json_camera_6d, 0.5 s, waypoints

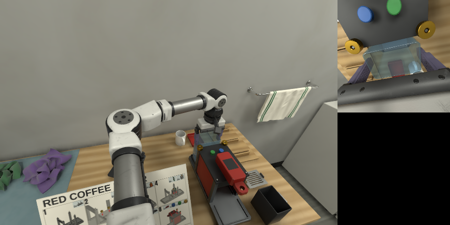R 184 130 713, 0 82 57, -97 14 -20, 104. Base. Camera 679, 0 -82 -57
{"arm": {"position": [0.184, 0.130, 0.713], "rotation": [0.244, 0.554, -0.796, -0.970, 0.139, -0.201], "gripper": 0.104}, "base": [0.000, 0.000, 0.000]}

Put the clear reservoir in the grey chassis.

{"arm": {"position": [0.184, 0.137, 0.717], "rotation": [0.244, 0.554, -0.796, -0.970, 0.140, -0.200], "gripper": 0.094}, "base": [0.000, 0.000, 0.000]}
